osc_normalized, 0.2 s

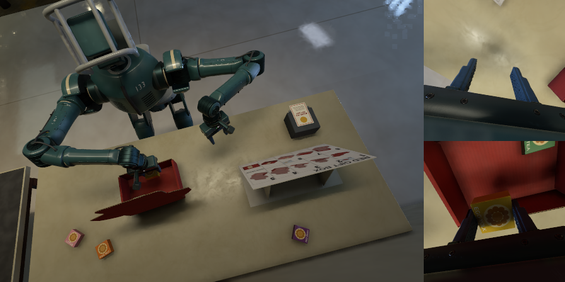R 424 9 114, 1 -1 -100, 8 -100 1, 56. L 347 326 146, 15 8 -99, 42 -91 -1, 60. Base. Camera 691 303 962, -38 -1 -93, 20 97 -10

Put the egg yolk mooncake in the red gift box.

[0.057, 0.160, -0.008, 0.000, 0.000, 0.000, 0.06, 0.000, 0.000, 0.000, 0.000, 0.000, 0.000, -0.09, 0.000, 0.000, 0.000]
